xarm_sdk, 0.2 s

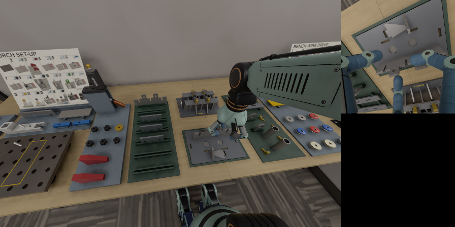R 270 -49 124, -7 -5 -100, 80 60 -8, 48, tips 0 -38 140, 26 15 133, -25 15 133. Base. Camera 60 199 536, 64 -9 -77, -14 -99 0
arm.set_servo_cartesian([269.9, -48.9, 124.0, -175.1, 0.2, 126.8])
arm.set_gripper_position(290)
arm.move_thumb(0.0, -37.7, 139.9)
arm.move_index(25.9, 14.7, 133.1)
arm.move_middle(-25.3, 14.6, 132.6)
base.move(0.0, 0.0, 0.0)

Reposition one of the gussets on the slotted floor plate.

arm.set_servo_cartesian([263.6, -49.3, 125.1, -174.4, 0.2, 132.2])
arm.set_gripper_position(244)
arm.move_thumb(0.0, -28.3, 134.5)
arm.move_index(24.1, 13.9, 131.2)
arm.move_middle(-21.4, 12.1, 130.7)
base.move(-0.1, -0.2, 0.0)
